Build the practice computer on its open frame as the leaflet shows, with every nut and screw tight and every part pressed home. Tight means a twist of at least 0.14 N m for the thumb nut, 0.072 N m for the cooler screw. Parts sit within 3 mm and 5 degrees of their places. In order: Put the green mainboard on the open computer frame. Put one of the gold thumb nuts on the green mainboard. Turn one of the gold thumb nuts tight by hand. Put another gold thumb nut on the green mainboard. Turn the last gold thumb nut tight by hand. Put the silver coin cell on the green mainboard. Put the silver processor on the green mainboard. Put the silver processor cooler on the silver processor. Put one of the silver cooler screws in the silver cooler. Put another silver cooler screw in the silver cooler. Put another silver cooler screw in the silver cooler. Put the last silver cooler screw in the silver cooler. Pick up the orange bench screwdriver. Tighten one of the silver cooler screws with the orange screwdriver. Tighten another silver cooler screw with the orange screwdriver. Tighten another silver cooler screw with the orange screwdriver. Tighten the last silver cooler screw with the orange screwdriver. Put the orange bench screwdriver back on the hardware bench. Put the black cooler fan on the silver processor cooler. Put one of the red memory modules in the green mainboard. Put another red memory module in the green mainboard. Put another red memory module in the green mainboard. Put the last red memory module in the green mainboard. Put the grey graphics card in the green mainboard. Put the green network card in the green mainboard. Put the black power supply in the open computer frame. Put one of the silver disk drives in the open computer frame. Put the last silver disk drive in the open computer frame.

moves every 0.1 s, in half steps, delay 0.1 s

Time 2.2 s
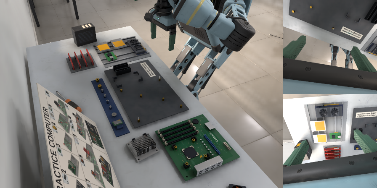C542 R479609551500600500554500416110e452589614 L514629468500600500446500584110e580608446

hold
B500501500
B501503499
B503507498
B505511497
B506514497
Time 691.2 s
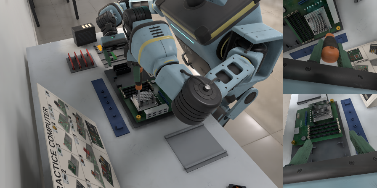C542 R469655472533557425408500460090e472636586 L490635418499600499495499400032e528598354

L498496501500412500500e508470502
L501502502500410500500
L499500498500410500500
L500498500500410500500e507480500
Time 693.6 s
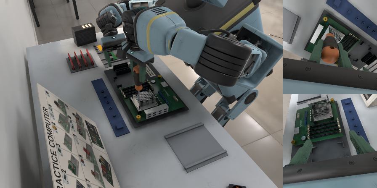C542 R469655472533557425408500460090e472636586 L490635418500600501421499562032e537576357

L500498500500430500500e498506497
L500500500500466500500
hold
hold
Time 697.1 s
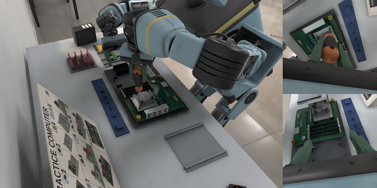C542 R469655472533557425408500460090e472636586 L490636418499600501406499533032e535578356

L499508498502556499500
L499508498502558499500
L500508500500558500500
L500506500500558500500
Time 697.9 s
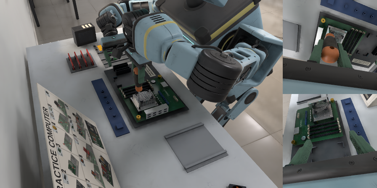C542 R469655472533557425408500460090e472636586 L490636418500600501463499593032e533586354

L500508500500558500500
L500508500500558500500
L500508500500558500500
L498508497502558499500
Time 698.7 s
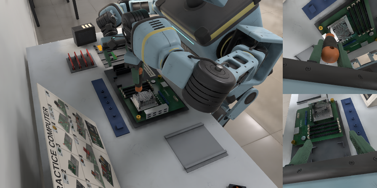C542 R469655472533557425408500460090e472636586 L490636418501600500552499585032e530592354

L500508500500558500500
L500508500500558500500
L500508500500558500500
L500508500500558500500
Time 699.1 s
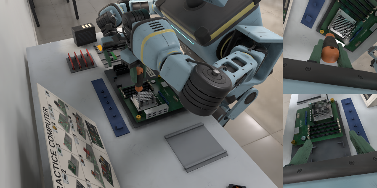C542 R469655472533557425408500460090e472636586 L490636418501600500580499560032e529595354

L500508500500558500500
L500508500500558500500
L500508500500558500500
L500508500500558500500
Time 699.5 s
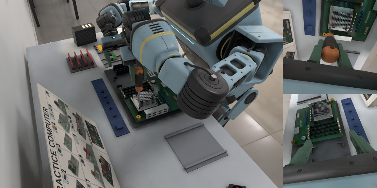C542 R469655472533557425408500460090e472636586 L490636418501600499598500521032e528598354

L500508500500558500500
L498508497502558499500
L498508497502558499500
L500508500500558500500
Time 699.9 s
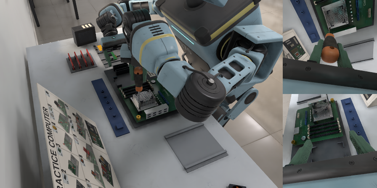C542 R469655472533557425408500460090e472636586 L490636418501600500597499477032e528601354

L501508502498558501500
L500506500500558500500
L500508500500558500500
L500508500500558500500
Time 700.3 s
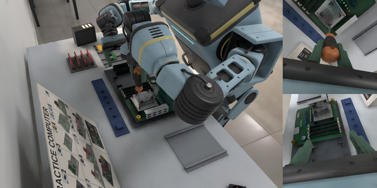C542 R469655472533557425408500460090e472636586 L490636418500600500579500439032e527604354

L500508500500558500500
L500508500500558500500
L500508500500558500500
L500506500500558500500
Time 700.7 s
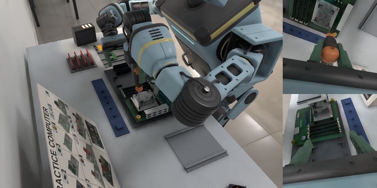C542 R469655472533557425408500460090e472636586 L490636418499600499546500411032e526606354

L500508500500558500500
L500508500500558500500
L500508500500558500500
L500508500500558500500
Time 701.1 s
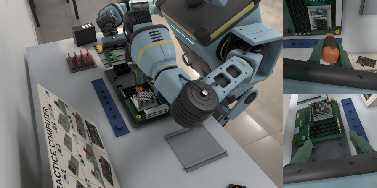C542 R469655472533557425408500460090e472636586 L490636418499600499504499400032e525608355

L500508500500558500500
L500502500500544500500
L498498501499516498500
L502496499500498500500
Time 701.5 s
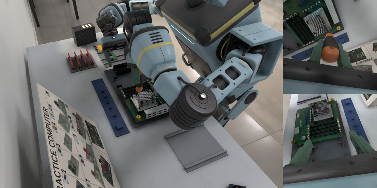C542 R469655472533557425408500460090e472636586 L490636418499600500470499405032e524610355

L500496500500492500500
L500498500500492500500
L500498500
L500496500
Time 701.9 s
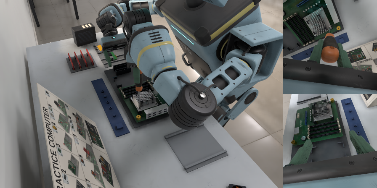C542 R469655472533557425408500460090e472636586 L490636418499600500475499403032e524609355

L500494500
hold
L500498500
hold
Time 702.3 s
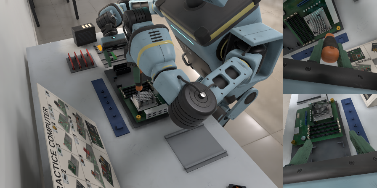C542 R469655472533557425408500460090e472636586 L490635418499600500475499403032e524609355

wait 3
Le503492498
hold
L500500500500480500500e510470494
L499502498502444499500e520442490
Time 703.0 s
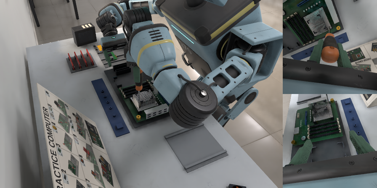C542 R469655472533557425408500460090e472636586 L490635418499600500476499403032e525606355

L501498502500418500500e525428492
L500498500500410500500
L500500500500412500500e509476499
L499500498502410499500
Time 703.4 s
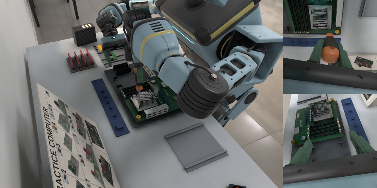C542 R469655472533557425408500460090e472636586 L490635418500600499536499407032e529595354

L500498500500410500500
L500498500500410500500e505480501
L502498499500410500500
L502500499500410500500
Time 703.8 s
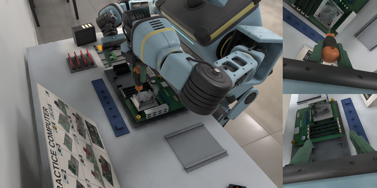C542 R469654472533557425408500460090e472635586 L490635418500600499587500450032e531591354

L501502502500412500500e507482503
L500498500500412500500
L500498500500410500500
L500498500500410500500e507478503
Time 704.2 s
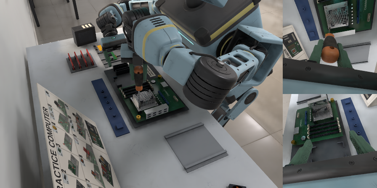C542 R469655472533557425408500460090e472636586 L490635418500600500599500516032e532588354

L499500498502412499500
L499500498502410499500
L501502502500410500500
L501500502500412500500
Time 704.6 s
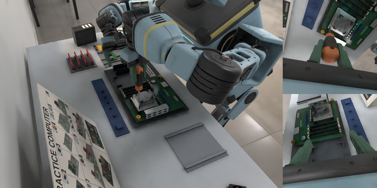C542 R469655472533557425408500460090e472636586 L490635418501600501566499575032e534584354

L501498502500412500500
L500498500500410500500
L501500502500410500500e506478506
L499500498502410499500
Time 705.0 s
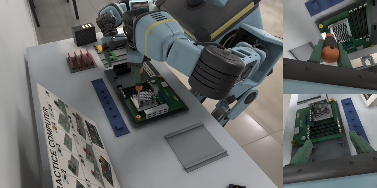C542 R469655472533557425408500460090e472636586 L490635418500600501496499600032e535581355

L497498499502410499500e509478506
L500500500500410500500
L500498500500410500500
L501498502500410500500
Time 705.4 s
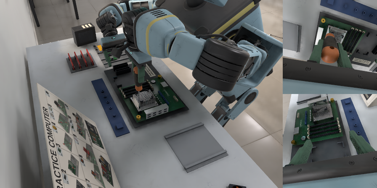C542 R469655472533557425408500460090e472636586 L490635418500600501440499580032e537576356

L500500500500412500500e501496502
L500500500500412500500
L500500500500430500500
L500500500500466500500
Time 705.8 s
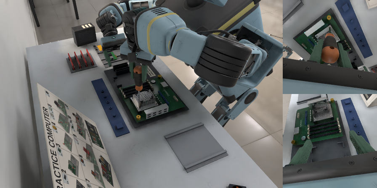C542 R469655472533557425408500460090e472636586 L490635418499600501404499527032e537575357

hold
hold
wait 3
L500502500
L500504500
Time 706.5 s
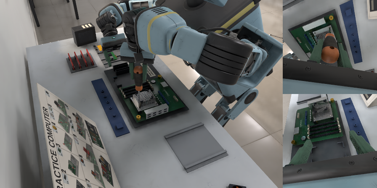C542 R469655472533557425408500460090e472636586 L490635418499600501402499519032e537575357

L500504500
L500504500
L500506500
L500506500
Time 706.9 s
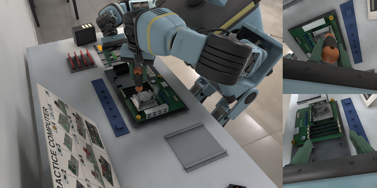C542 R469655472533557425408500460090e472636586 L490636418499600501402499519032e537575357

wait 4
L500504500
hold
L500506500
L500508500
hold
L500508500500512500500
L500508500500536500500
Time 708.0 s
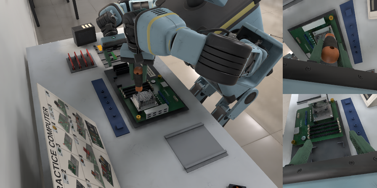C542 R469655472533557425408500460090e472636586 L490636418499600501402499520032e537575357

L500506500500552500500
L500506500500558500500
L498508497502558499500
L498508497502558499500
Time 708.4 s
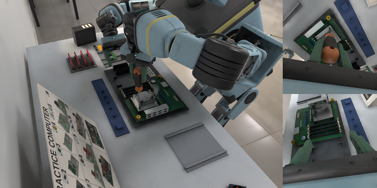C542 R469655472533557425408500460090e472636586 L490636418499600501417499555032e535579355

L500508500500558500500
L501508502498558501500
L499508498500558500500
L500508500500558500500
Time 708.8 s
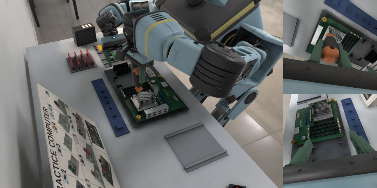C542 R469655472533557425408500460090e472636586 L490636418500600501447499585032e534583354

L500508500500558500500
L500508500500558500500
L500506500500558500500
L500508500500558500500
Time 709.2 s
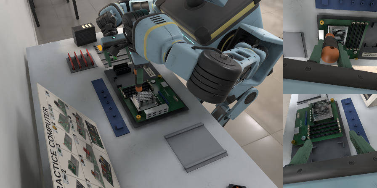C542 R469655472533557425408500460090e472636586 L490636418500600501488499599032e533586354

L500508500500558500500
L499508498500558500500
L499508498500558500500
L499506498500558500500
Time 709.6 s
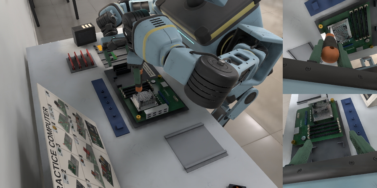C542 R469655472533557425408500460090e472636586 L490636418501600501531499595032e532590353

L499508498500558500500
L499508498500558500500
L501508502498558501500
L501508502498558501500
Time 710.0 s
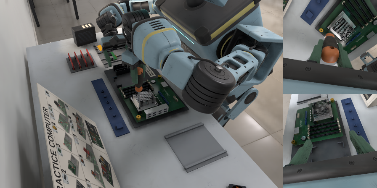C542 R469655472533557425408500460090e472636586 L490636418501600501568499573032e530593353

L500508500500558500500
L500508500500558500500
L500508500500558500500
L500508500500558500500
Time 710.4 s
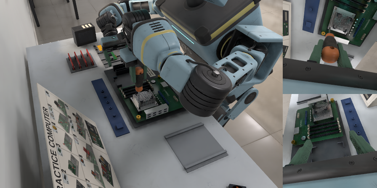C542 R469655472533557425408500460090e472636586 L490636418500600500593500538032e529596353

L500508500500558500500
L500508500500558500500
L500508500500558500500
L500508500500558500500
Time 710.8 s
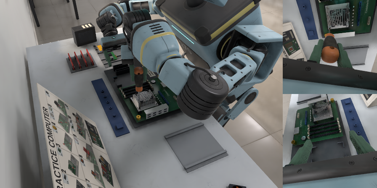C542 R469655472533557425408500460090e472636586 L490636418500600499599500490032e528598354

L500508500500558500500
L498508497502558499500
L500508500500558500500
L500508500500558500500
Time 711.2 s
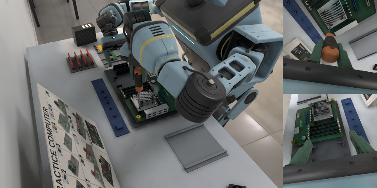C542 R469655472533557425408500460090e472636586 L490636418500600500589500454032e528601354

L500508500500558500500
L500508500500558500500
L500508500500560500500
L500508500500558500500
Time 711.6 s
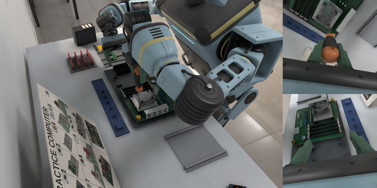C542 R469655472533557425408500460090e472636586 L490636418499600500561500421032e527604354

L500508500500558500500
L500508500500558500500
L498508501499558498500
L498508501499558498500
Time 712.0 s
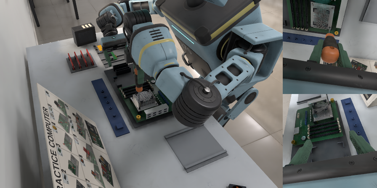C542 R469655472533557425408500460090e472636586 L490636418499600500522500402032e526606354

L500508500500558500500
L500508500500558500500
L500502500500544500500
L502498499500518500500
